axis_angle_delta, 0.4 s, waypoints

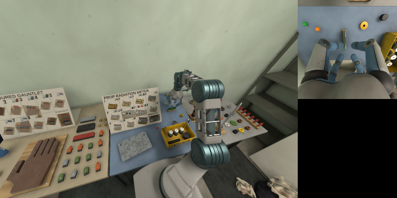R 553 -221 109, 0 1 -100, -71 71 1, 39, tips 0 -29 157, 28 0 157, 0 29 157, -29 0 157. Base. Camera 21 142 724, 71 -19 -68, -25 -97 0

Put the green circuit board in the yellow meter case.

position: 1.4 -0.5 -0.3; rotation: -0.50 -0.86 -0.06 0.5; gripper: 3.9; thumb: 0.0 0.0 0.0; index: 0.0 0.0 0.0; middle: 0.0 0.1 0.0; ring: -0.1 0.0 0.0
base: 0.0 0.0 0.0
